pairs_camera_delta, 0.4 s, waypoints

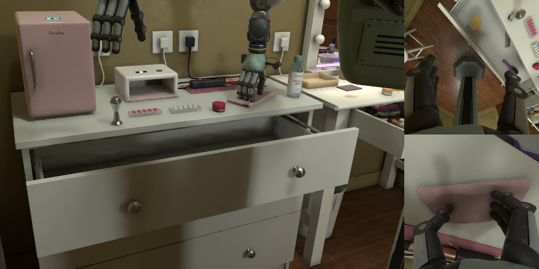R 181 -145 1406, -3 92 39, -61 29 -74, 72, tips 0 -46 145, 23 44 146, 0 43 146, -23 44 146. L -165 -204 851, -4 92 39, 34 -35 87, 126, tips 0 76 145, 23 -74 147, 0 -74 147, -23 -74 147. Camera 624, 4 -92 -39

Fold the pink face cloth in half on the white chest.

R: position x=-4 y=+10 z=-18 rotation rx=+0.7 ry=-25.9 rz=-11.4 grip=+3 thumb thumb_x=+0 thumb_y=+0 thumb_z=+0 index index_x=+0 index_y=+0 index_z=+0 middle middle_x=+0 middle_y=+1 middle_z=+0 ring ring_x=+0 ring_y=+1 ring_z=+0 | L: position x=+0 y=+0 z=+0 rotation rx=+0.1 ry=+0.0 rz=+0.0
